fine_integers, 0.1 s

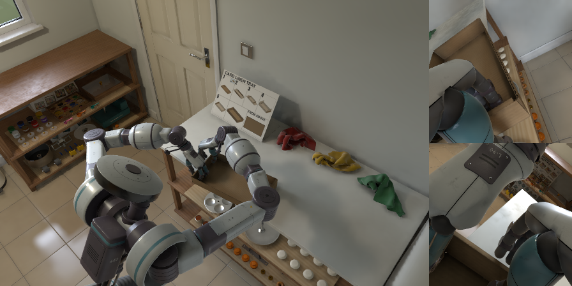R 703 212 853, 0 0 -100, -27 96 0, 37, tips 21 30 153, 30 87 155, 6 86 154. L 597 195 824, 0 0 -100, -20 98 0, 32, tips 21 -32 153, 30 -84 154, 6 -84 154. Base. Camera -144 -809 2293, 47 53 -71, 71 -70 -6
70341,21193,85311,-4318,31109,43,3664,2104,2953,15297,2952,8673,15463,577,8641,15439,59717,19481,82445,3216,-31243,-41,3191,2131,-3191,15276,3009,-8420,15444,556,-8423,15433,0,0,0

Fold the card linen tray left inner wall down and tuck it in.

70338,21192,87211,-4310,31125,33,2696,2204,3853,15197,2952,8073,15363,577,8341,15339,59724,19483,82431,3215,-31241,-42,3223,2173,-3167,15260,3014,-8428,15442,554,-8415,15437,0,5,2
